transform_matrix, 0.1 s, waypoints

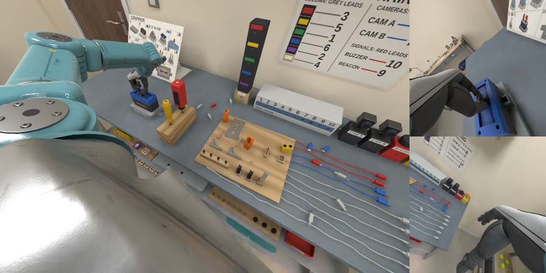R 369 -448 405, 0 0 -100, 100 0 0, 96, tips 15 -12 123, 21 106 124, 4 106 125. L 330 711 105, -2 3 -100, 46 -89 -4, 2, tips 16 -34 124, 16 -59 126, 6 -45 62. Base. Head 45 52. Camera 98 53 570, 43 43 -79, 71 -71 0
right matrix: 0.000 1.000 0.000 0.369 1.000 0.000 0.000 -0.448 0.000 0.000 -1.000 0.405; gripper: 0.096; thumb: 0.015 -0.012 0.123; index: 0.021 0.106 0.124; middle: 0.004 0.106 0.125
left matrix: 0.887 0.462 -0.024 0.330 0.463 -0.886 0.028 0.711 -0.008 -0.036 -0.999 0.105; gripper: 0.002; thumb: 0.016 -0.034 0.124; index: 0.016 -0.059 0.126; middle: 0.006 -0.045 0.062
base: 0.000 0.000 0.000
head: 0.785 0.912

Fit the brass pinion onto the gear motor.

left matrix: 0.887 0.462 -0.017 0.330 0.462 -0.886 0.038 0.711 0.002 -0.042 -0.999 0.104; gripper: 0.000; thumb: 0.016 -0.035 0.124; index: 0.016 -0.058 0.125
head: 0.781 0.912
